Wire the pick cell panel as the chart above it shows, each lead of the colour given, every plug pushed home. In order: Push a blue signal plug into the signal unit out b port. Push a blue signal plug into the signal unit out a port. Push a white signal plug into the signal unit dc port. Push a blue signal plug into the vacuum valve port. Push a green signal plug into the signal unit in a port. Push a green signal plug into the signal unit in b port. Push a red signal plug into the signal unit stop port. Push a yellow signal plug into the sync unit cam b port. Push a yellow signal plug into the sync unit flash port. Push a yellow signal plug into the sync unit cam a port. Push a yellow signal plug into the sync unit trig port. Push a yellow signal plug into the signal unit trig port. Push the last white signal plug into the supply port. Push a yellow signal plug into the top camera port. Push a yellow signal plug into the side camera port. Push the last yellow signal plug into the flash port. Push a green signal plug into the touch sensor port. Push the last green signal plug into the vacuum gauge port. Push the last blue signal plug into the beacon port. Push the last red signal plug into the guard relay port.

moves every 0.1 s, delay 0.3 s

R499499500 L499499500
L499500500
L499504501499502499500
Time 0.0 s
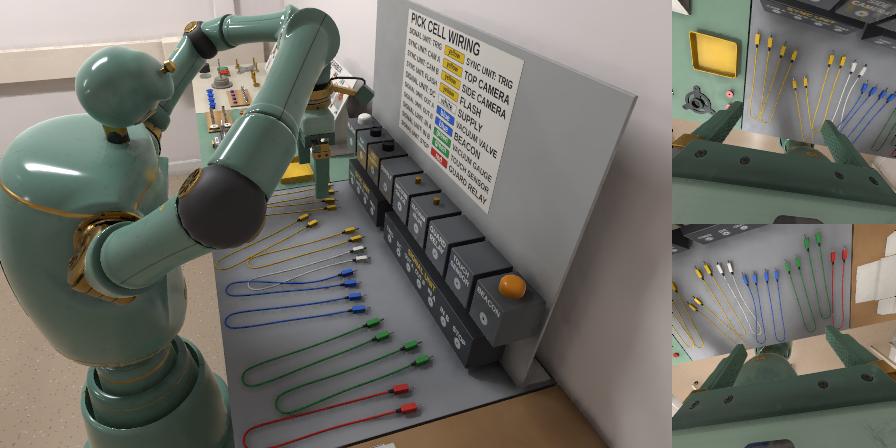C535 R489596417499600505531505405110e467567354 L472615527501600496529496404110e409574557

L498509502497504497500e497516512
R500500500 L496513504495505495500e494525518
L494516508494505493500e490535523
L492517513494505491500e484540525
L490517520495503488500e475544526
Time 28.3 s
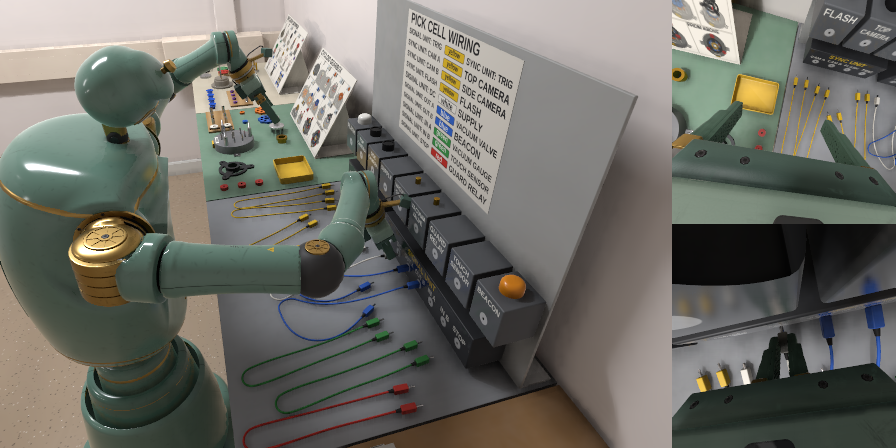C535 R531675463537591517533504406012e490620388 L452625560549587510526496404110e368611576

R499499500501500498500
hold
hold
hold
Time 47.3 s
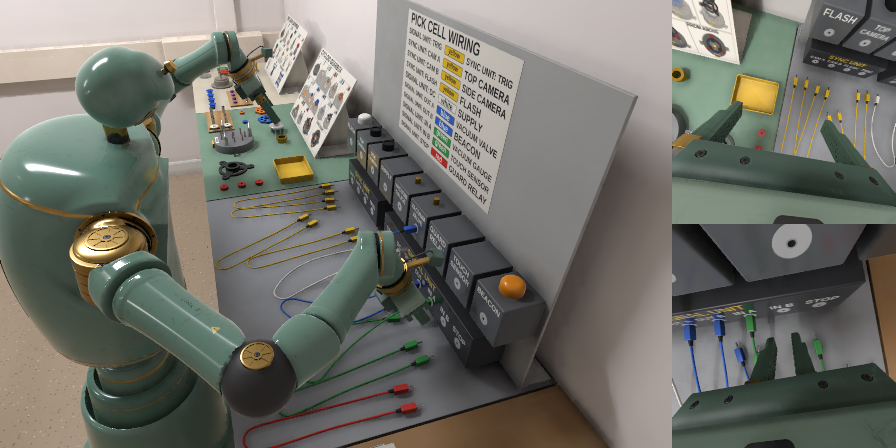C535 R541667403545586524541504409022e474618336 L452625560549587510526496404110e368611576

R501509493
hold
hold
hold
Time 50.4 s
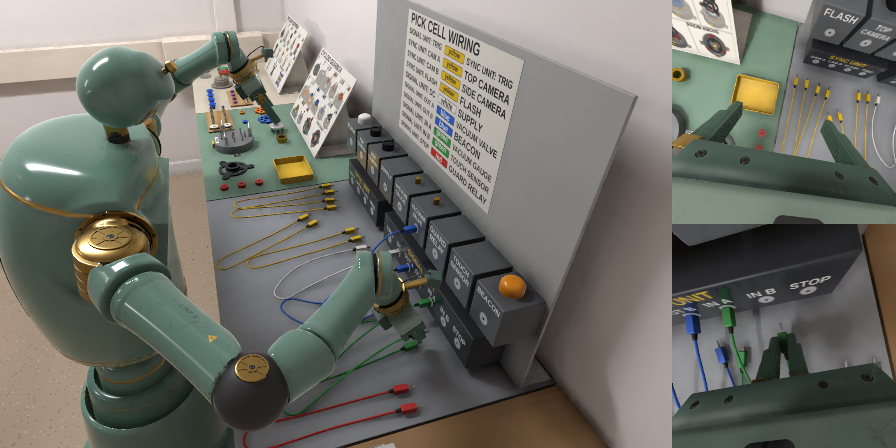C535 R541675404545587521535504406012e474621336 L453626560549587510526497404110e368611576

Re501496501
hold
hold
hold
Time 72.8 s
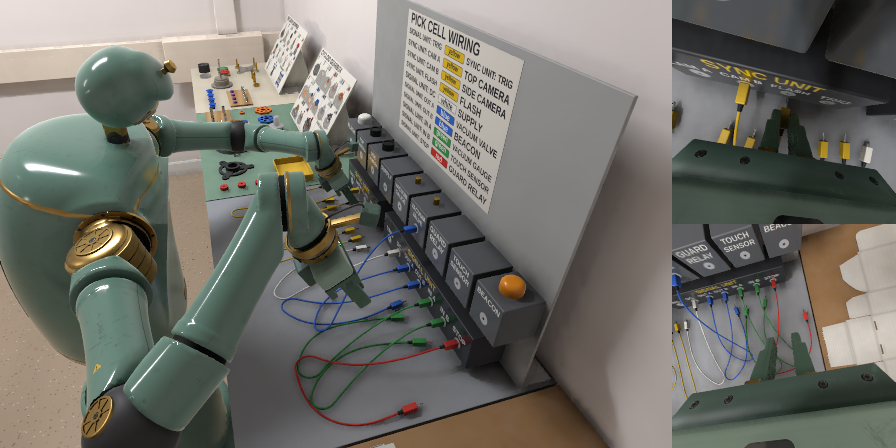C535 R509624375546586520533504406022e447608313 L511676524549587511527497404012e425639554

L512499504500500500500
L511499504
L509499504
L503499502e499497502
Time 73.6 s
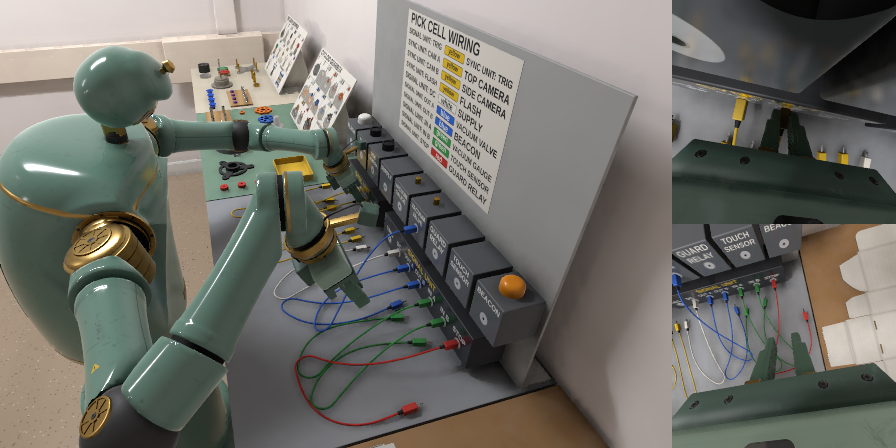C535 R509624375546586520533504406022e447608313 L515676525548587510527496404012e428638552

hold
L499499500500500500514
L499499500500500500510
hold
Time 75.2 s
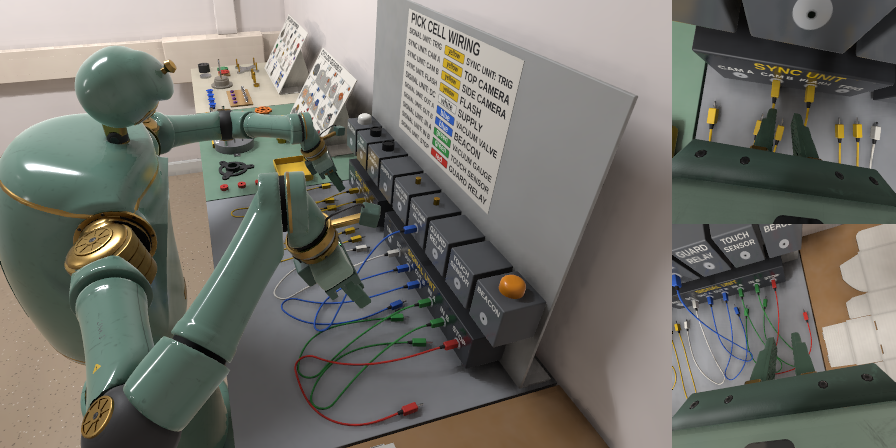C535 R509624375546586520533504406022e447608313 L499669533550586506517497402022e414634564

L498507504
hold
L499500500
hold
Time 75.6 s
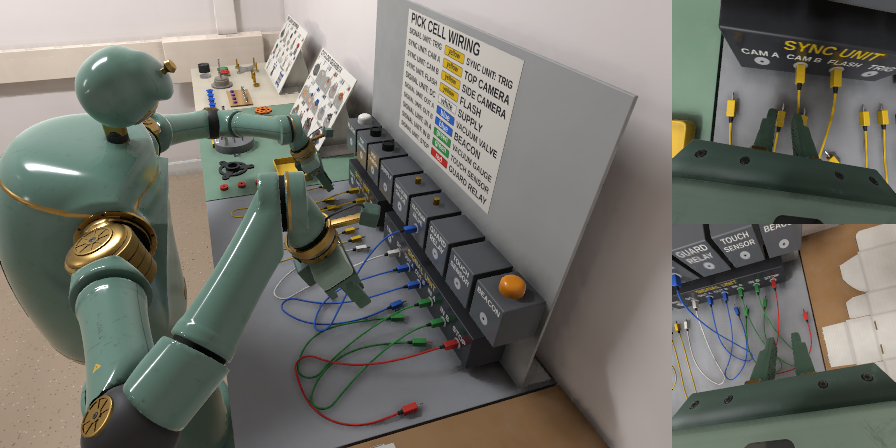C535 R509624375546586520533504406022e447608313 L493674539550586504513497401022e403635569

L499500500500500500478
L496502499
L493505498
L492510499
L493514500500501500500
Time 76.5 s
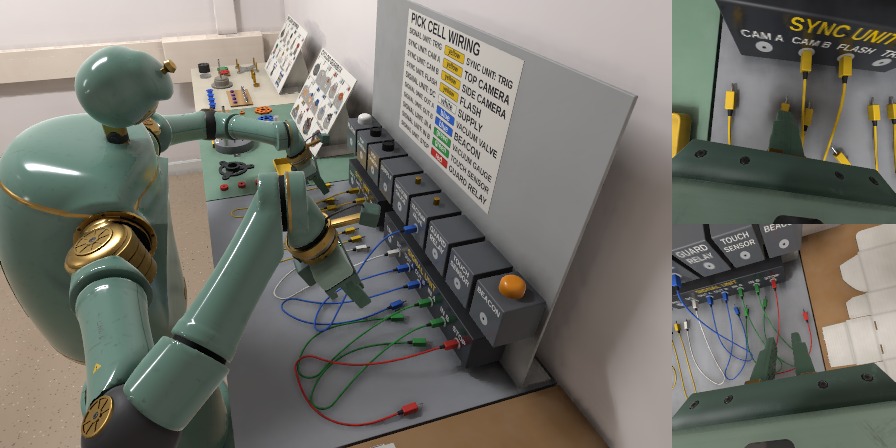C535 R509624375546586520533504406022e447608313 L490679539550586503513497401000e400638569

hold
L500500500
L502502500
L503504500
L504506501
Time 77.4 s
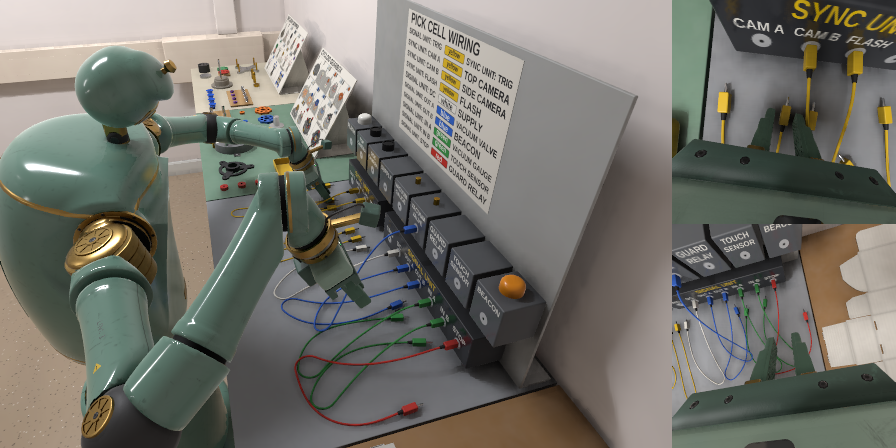C535 R509624375546586520533504406022e447608313 L492683539550587504513497401026e401639568

hold
hold
L500499500500500500474
hold
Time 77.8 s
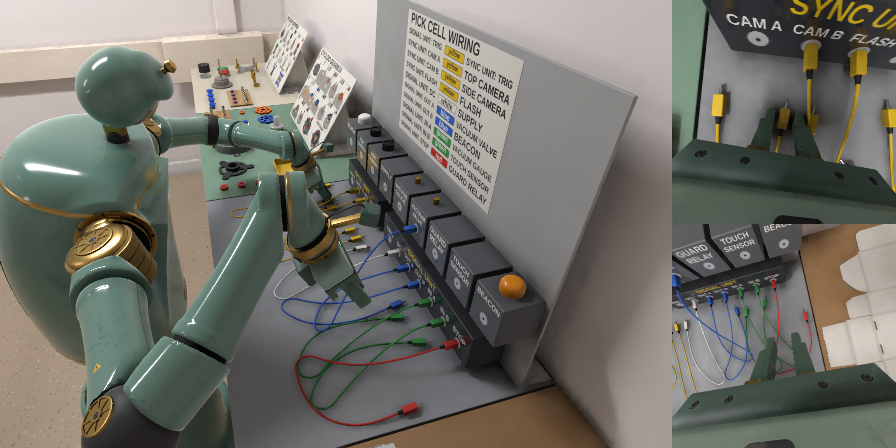C535 R509624375546586520533504406022e447608313 L493685539550587504513497401026e402640568

hold
hold
hold
hold
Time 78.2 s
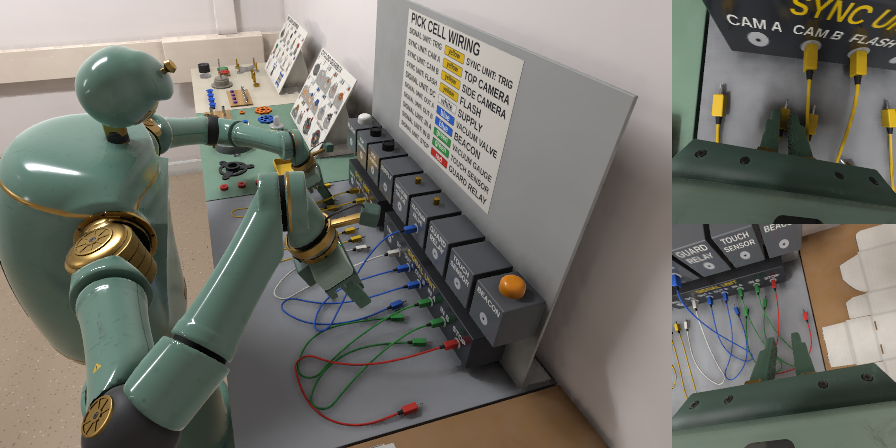C535 R509624375546586520533504406022e447608313 L493685539550587504513497401012e402640568

L494498499
L487495498
L483487499
L486480502500499500500
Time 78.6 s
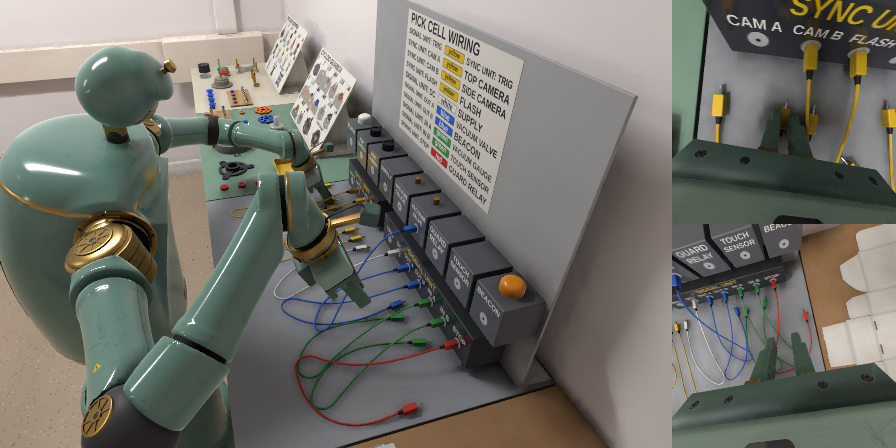C535 R509624375546586520533504406022e447608313 L492684539550587504513497401012e401640568

L504481514500495500500
L523487526500491501500
L528493526500491501500
L524496521500493500500
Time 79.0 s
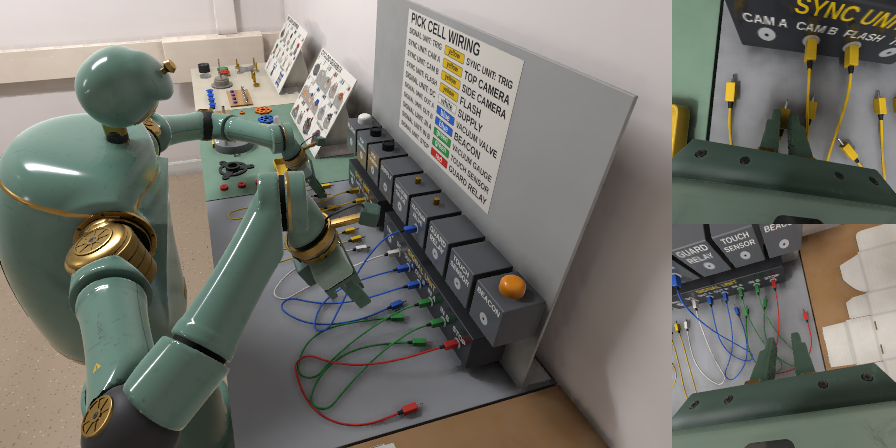C535 R509624375546586520533504406022e447608313 L487679540550586504514497401012e398637570

L518497514501496499500
L514497507501498499500
L508499502
hold
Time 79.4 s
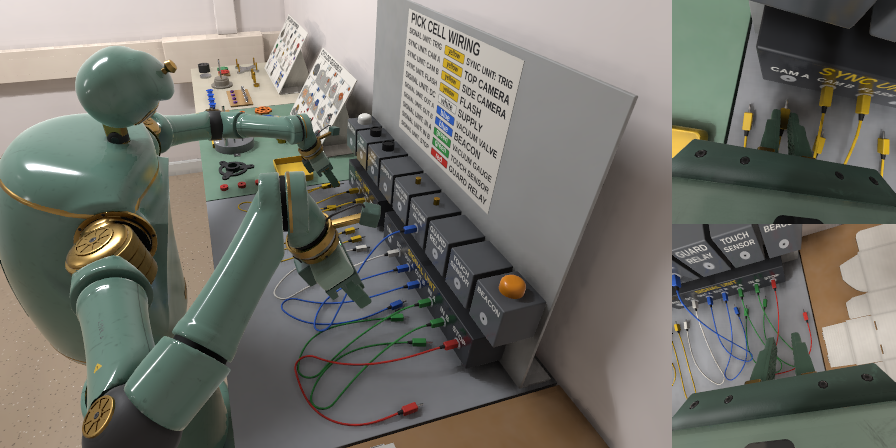C535 R509624375546586520533504406022e447608313 L498676550548587510526497404012e406636567

hold
L499499500
hold
hold
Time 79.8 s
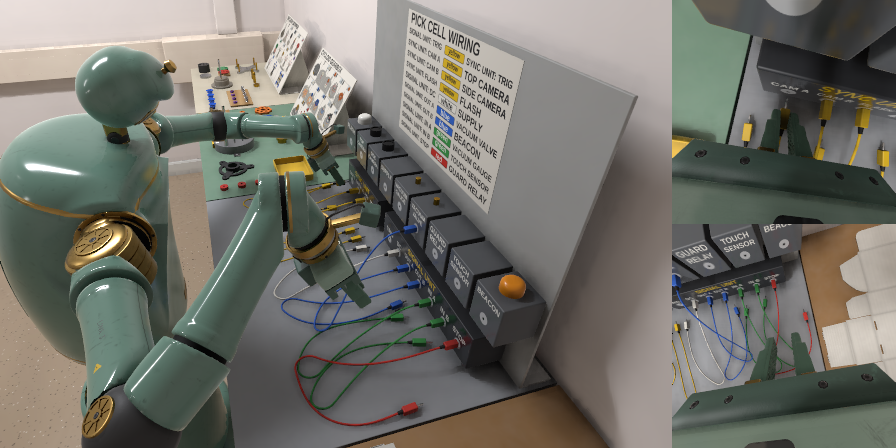C535 R509624375546586520533504406022e447608313 L501676551549587511527497404012e407637567

hold
L503499502
L507499503
L509498503
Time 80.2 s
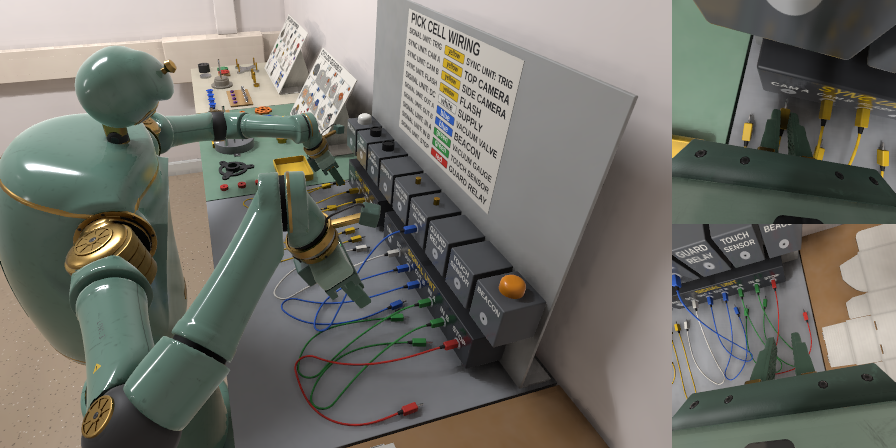C535 R509624375546586520533504406022e447608313 L501676551549587511527497404012e407636567

L508498503500500500500
L510499503
L512499504
L511499504
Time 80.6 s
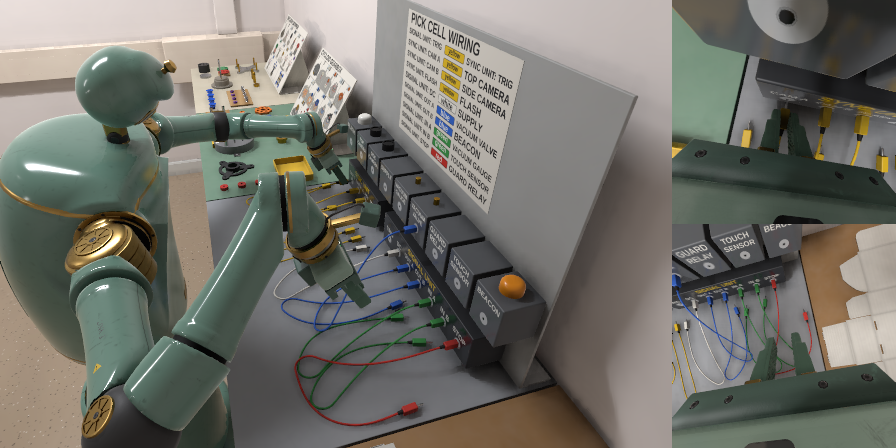C535 R509624375546586520533504406022e447608313 L503676552548587511527497404012e409637566

L508499503
L502499501
L498499500
L497499500
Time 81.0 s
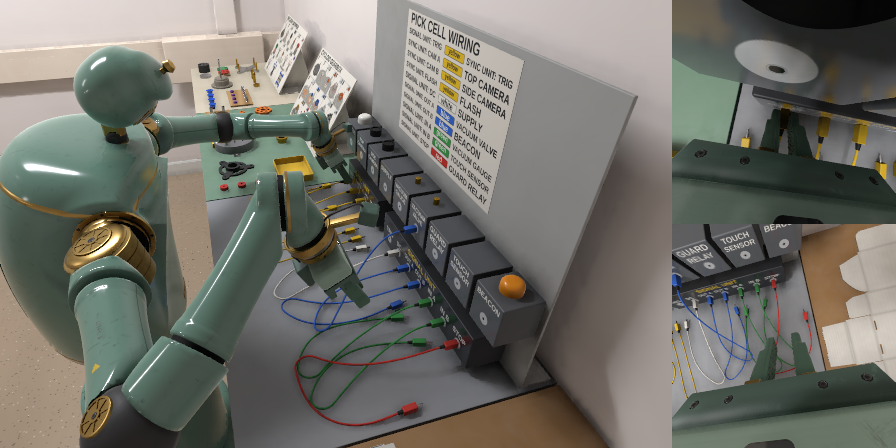C535 R508624375546586520533504406022e447608313 L506676553547588510526497404012e412637564

hold
hold
L498499499
L498499499500500500515
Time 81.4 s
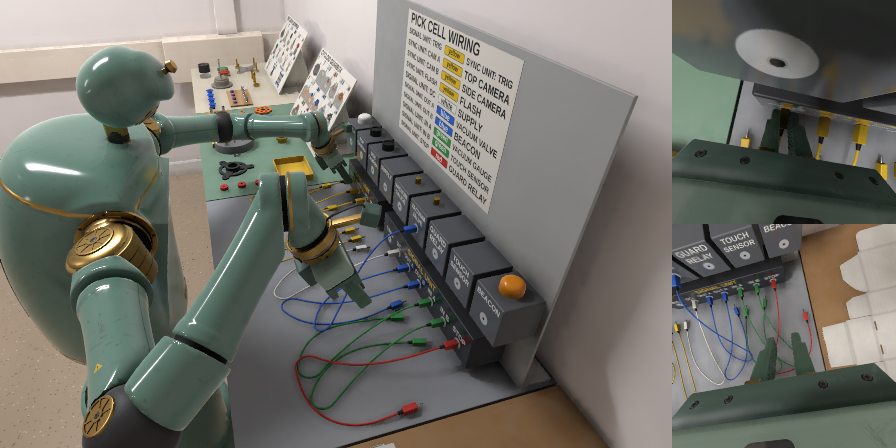C535 R509624375546586520533504406022e447608313 L506676553549587510526497404012e411637565

L498499499500500500510
hold
hold
L499499500
L497494499
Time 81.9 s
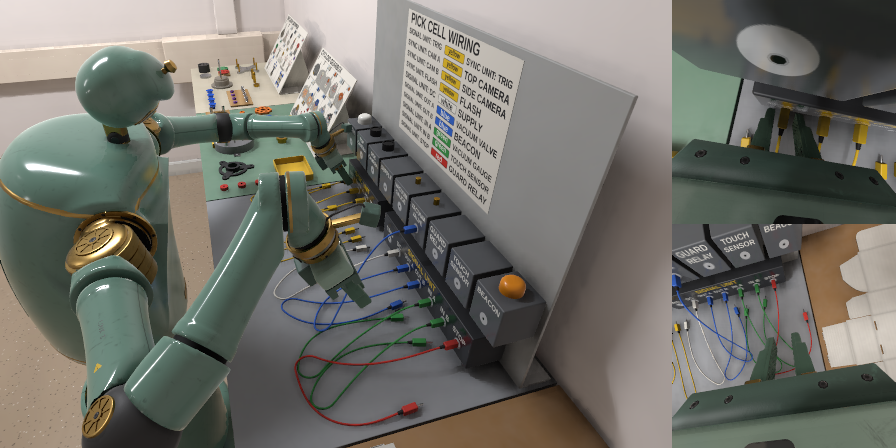C535 R509624375546586520533504406022e447608313 L506676553549587511526497404024e411637565

L494488496
L492483486500499500500
L493481474500498500500
L498487460500497500500
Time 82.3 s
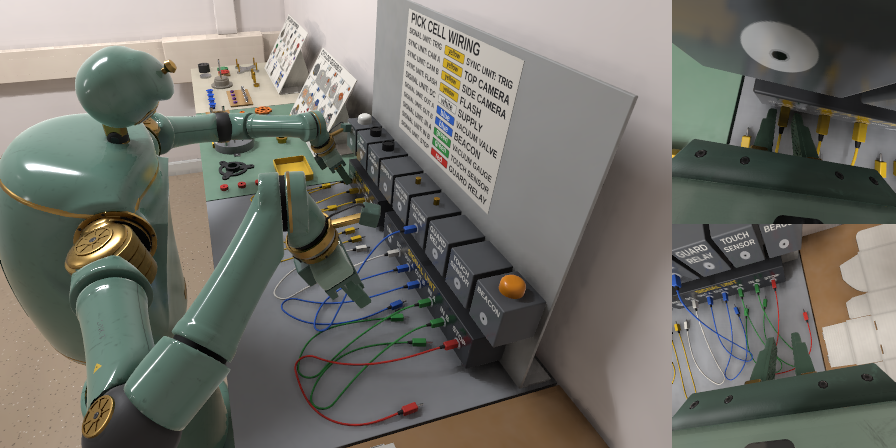C535 R509624375546586520533504406022e447608313 L505674552549587511527497404022e410636565

L502496450500496500500
L504500446500496500500
L504500446500496500500
L504500445500495500500
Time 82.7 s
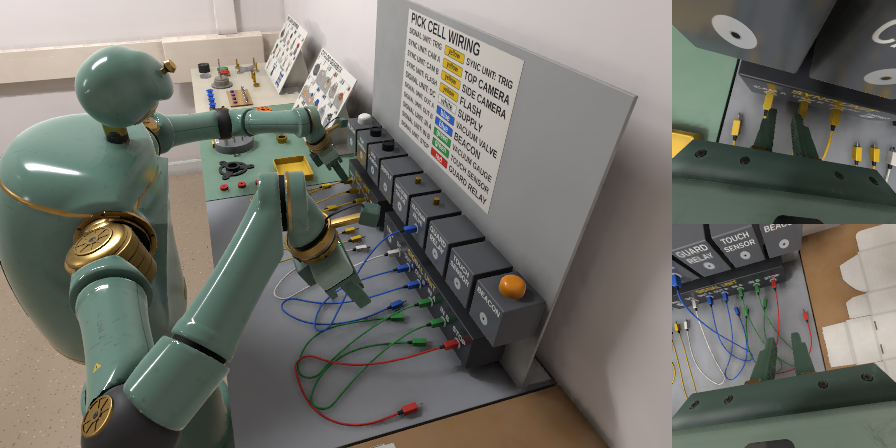C535 R509624375546586520533504406022e447608313 L503668539549587512530497405022e417634562

L503500446500495500500
L503504451500496500500
L504510459
L503513474499499500500
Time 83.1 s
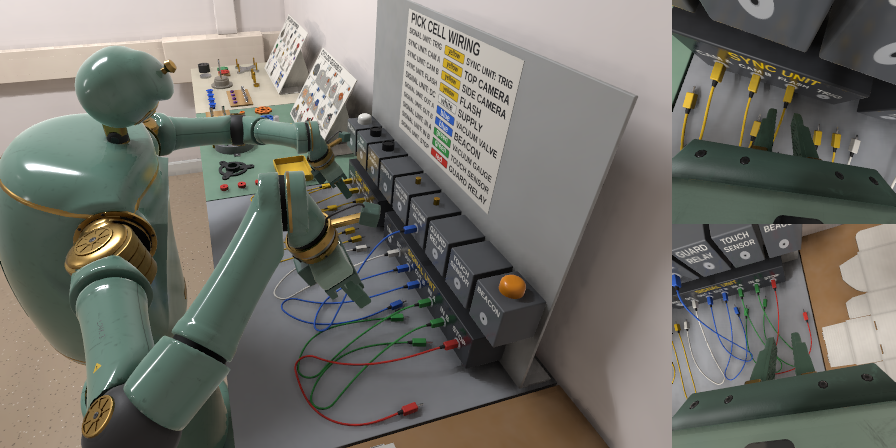C535 R509624375546586520533504406022e447608313 L505669519548586515536497407022e427635554

L502512487
L500507496
hold
L499500499
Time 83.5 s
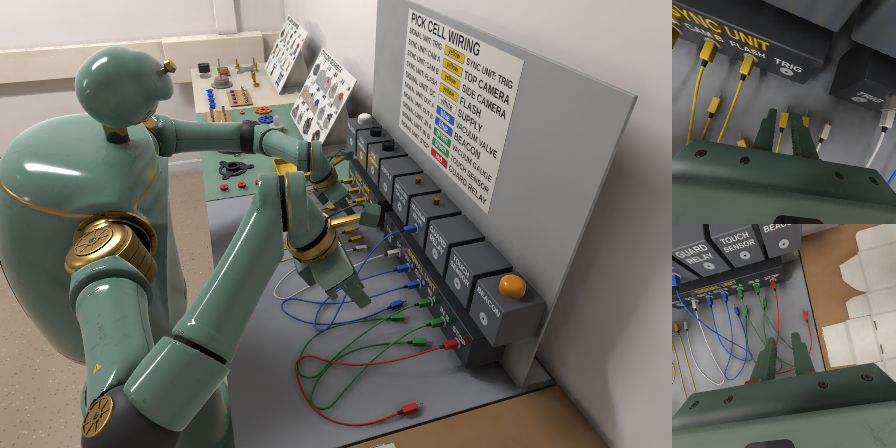C535 R509624375546586520533504406022e447608313 L507673502547587517540497408022e436636543

hold
hold
hold
L500504500500500500507
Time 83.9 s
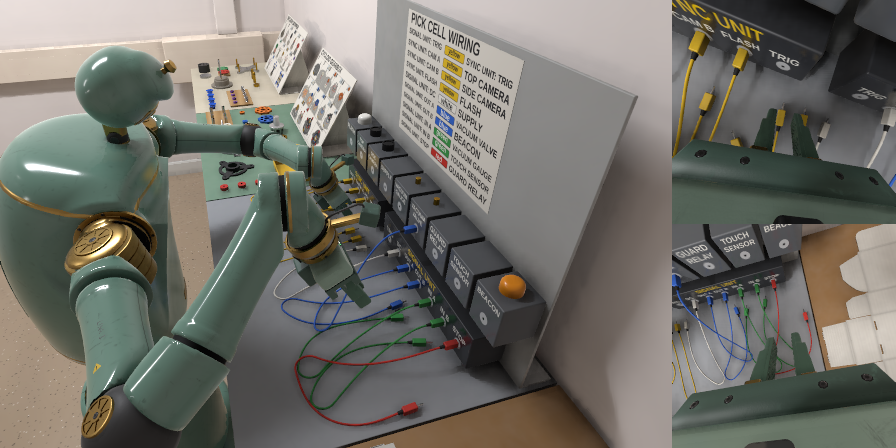C535 R509624375546586520533504406022e447608313 L507674501547587517539496408022e436637543

L499509501
L499515501500501500500
L499518501
L499518501500501500500
L500515501
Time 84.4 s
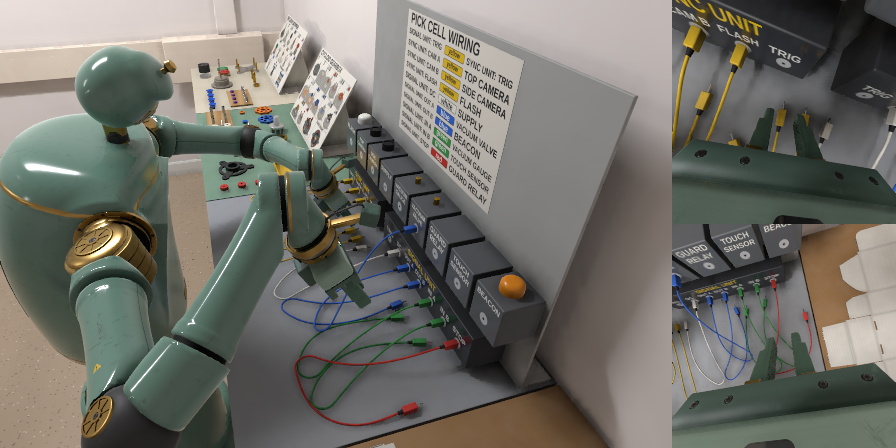C535 R509624375546586520533504406022e447608313 L507678501547587517539496408029e436639543

L500509500
L500504500
hold
L499500500
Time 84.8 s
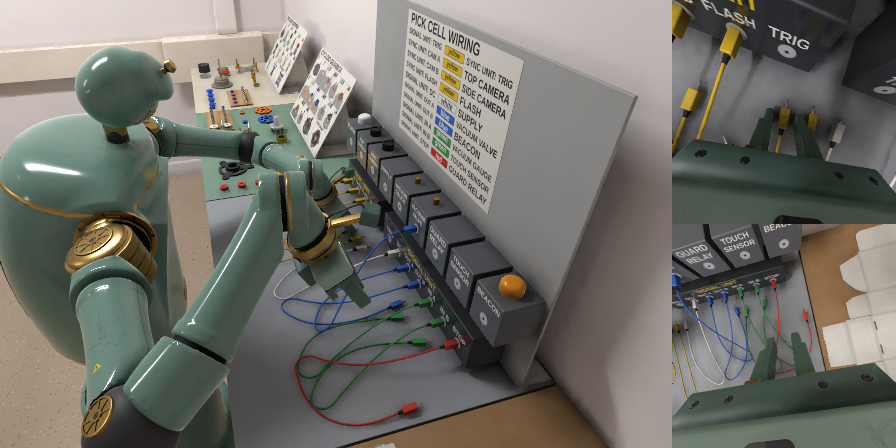C535 R509624375546586520533504406022e447608313 L507684501547587516538497408029e434643543

L499500500500500500471
hold
L500499500
hold
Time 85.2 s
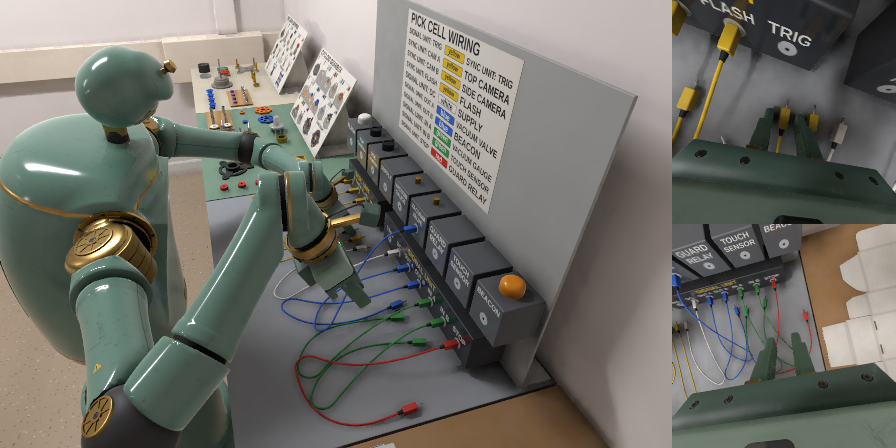C535 R509624375546586520533504406022e447608313 L507685501547587516538496408023e434643543

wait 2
L494498497
L489495495
L484488493
L485481495
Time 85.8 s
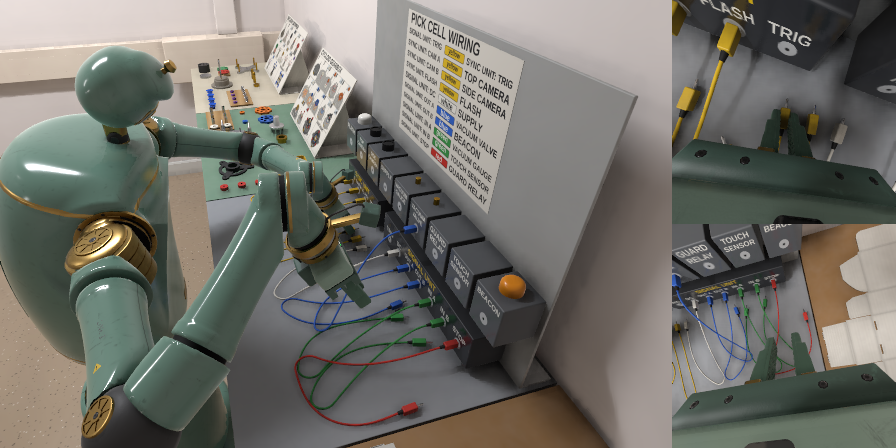C535 R509624375546586520533504406022e447608313 L507685501547587516538497408012e434643543

L500481508500504500500
L518485521500508500500
L525490525500509500500
L522494520500507500500
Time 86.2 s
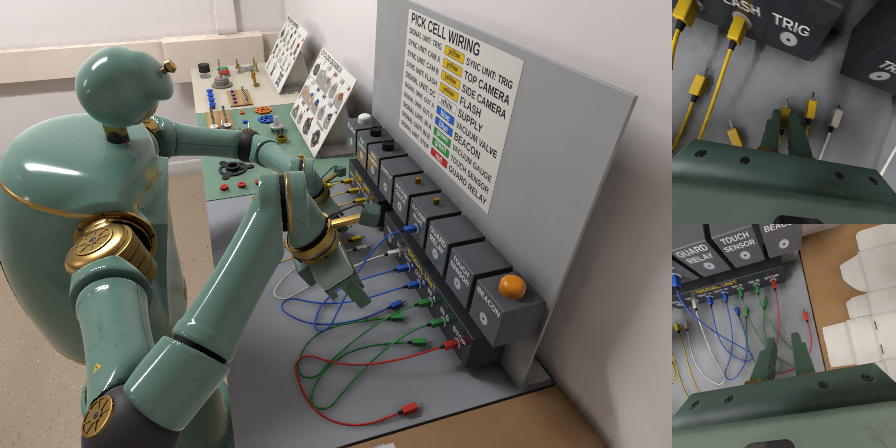C535 R509624375546586520533504406022e447608313 L501680499548586516538496408012e434641544

L517497512
L513499507
L507500503
hold
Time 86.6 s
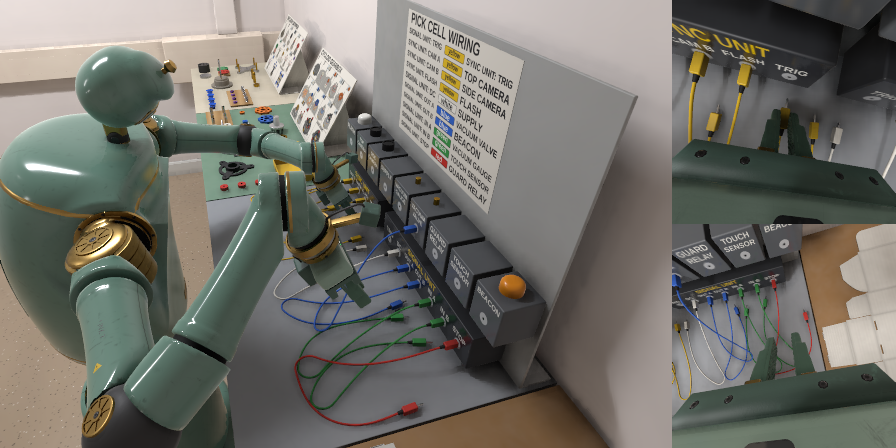C535 R509624375546586520533504406022e447608313 L510676507548587511527496404012e432639547

hold
hold
L503500501
L507500503
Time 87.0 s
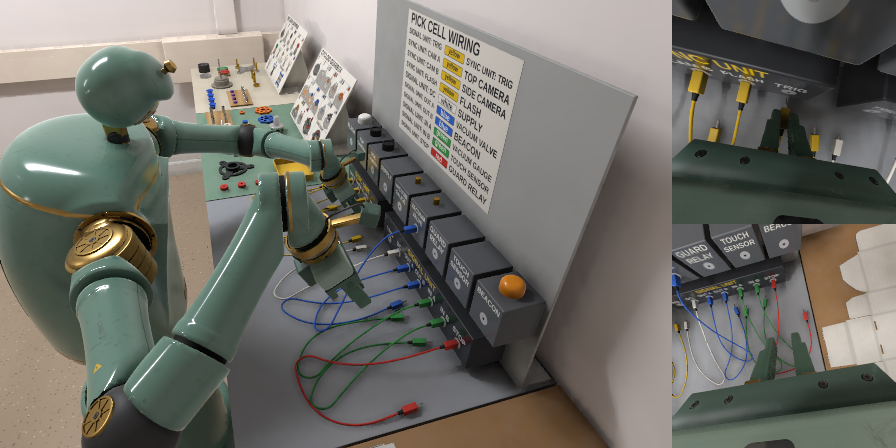C535 R509624375546586520533504406022e447608313 L513676509549587510527497404012e433639546

L508500503
L508499503
L510499503
L512500504
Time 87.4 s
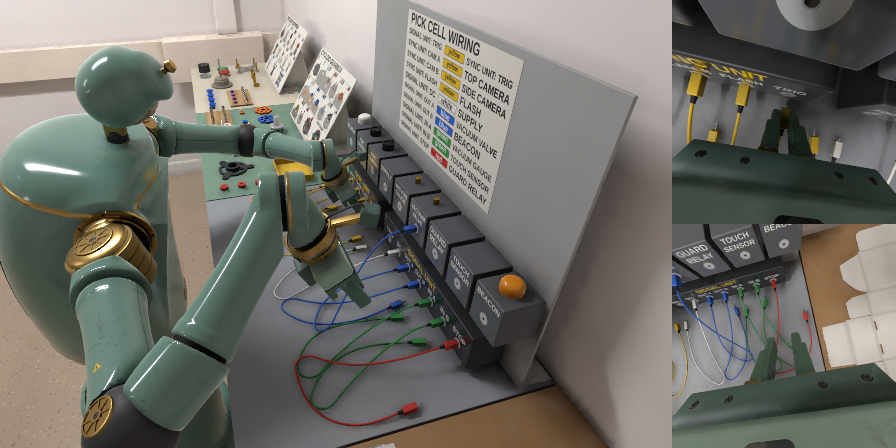C535 R509624375546586520533504406022e447608313 L515676510549587510527497404012e434639545

L511500504
L509500504
L503500502
L499500501
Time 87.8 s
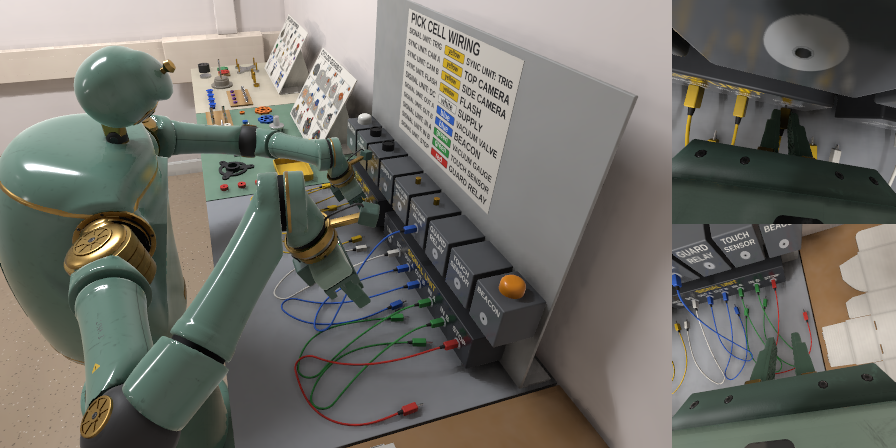C535 R508624375546586520533504406022e447608313 L519676511548587510527496404012e435638544

L498500500
hold
L499500500
hold
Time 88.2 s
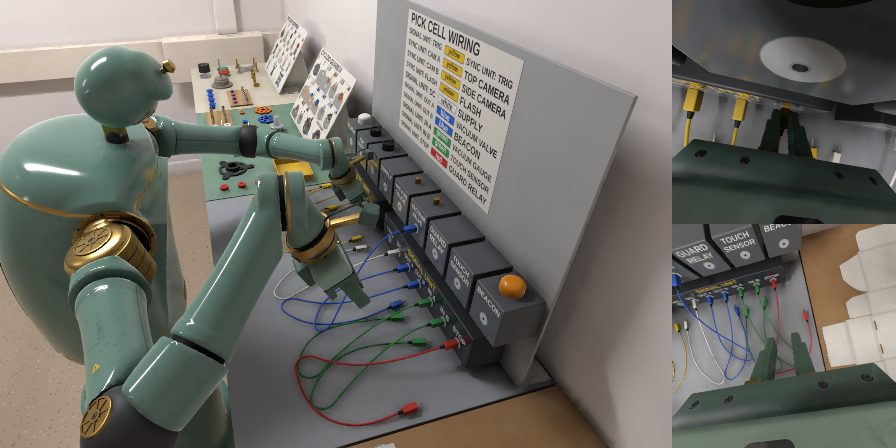C535 R509624375546586520533504406022e447608313 L519676511548587510527496404012e435638544

hold
hold
L499500500500500500514
L499500500500500500510
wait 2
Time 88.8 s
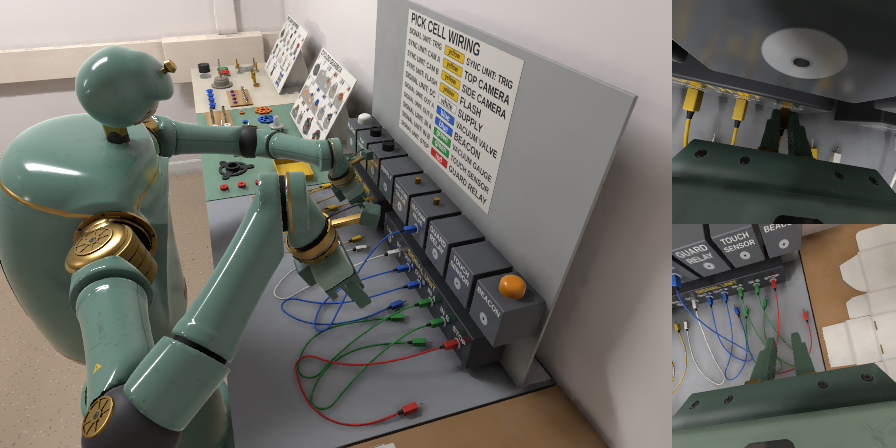C535 R509624375546586520533504406022e447608313 L519676511549587510527496404012e435638544

L498497500
L497492499
L493486496
L489481490
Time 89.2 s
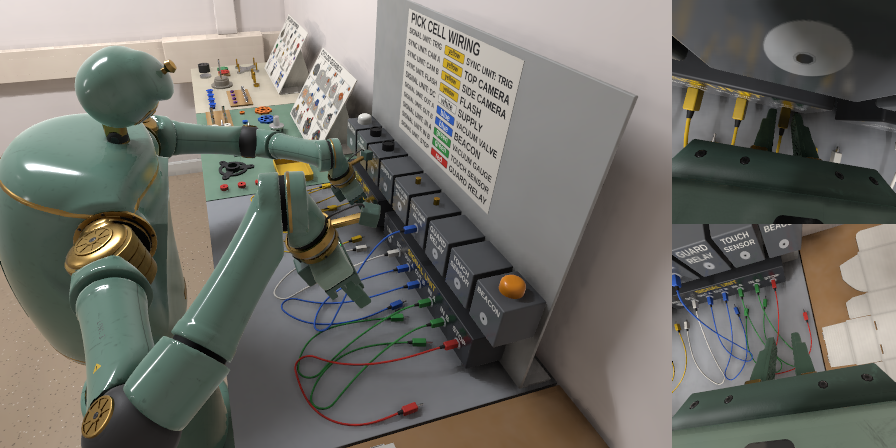C535 R509624375546586520533504406022e447608313 L519676511549587510527496404022e435638544

L486483480500497500500
L485490468500492500500e514489487
L487500464500490500500
L491508468500493501500
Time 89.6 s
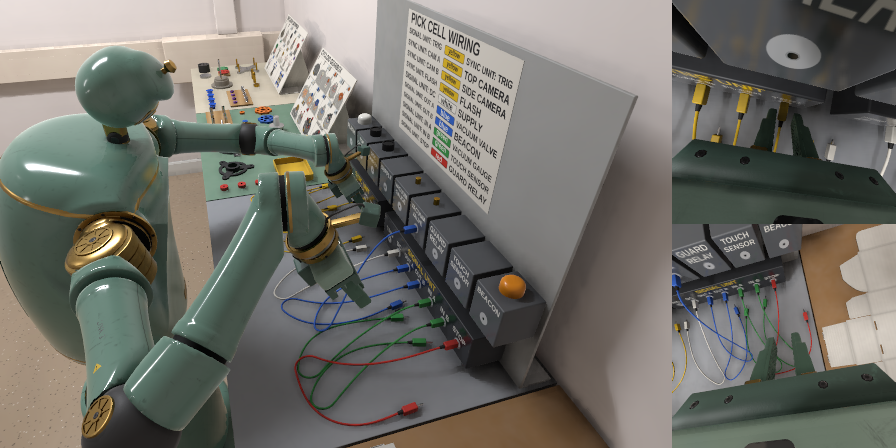C535 R509624375546586520533504406022e447608313 L515670508549586511527496404022e436635545

L496512477500496501500
L499512487
L500508494
hold
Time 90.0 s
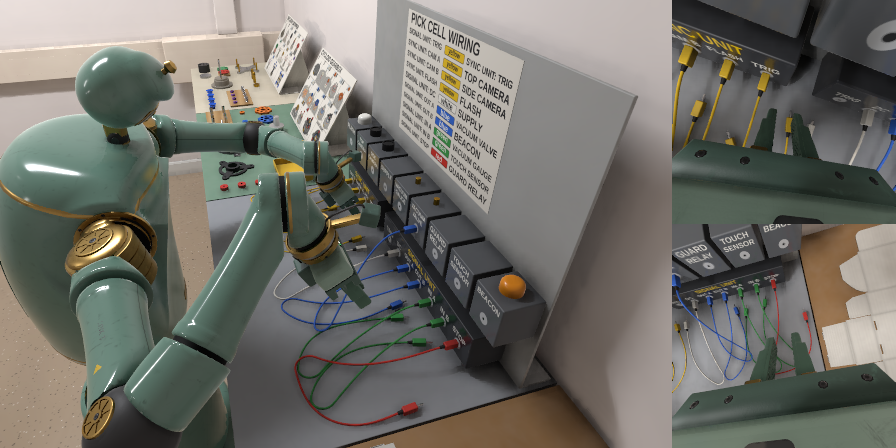C535 R509624375546586520533504406022e447608313 L511670496548586516537496407022e440634539

hold
L499500500
hold
hold
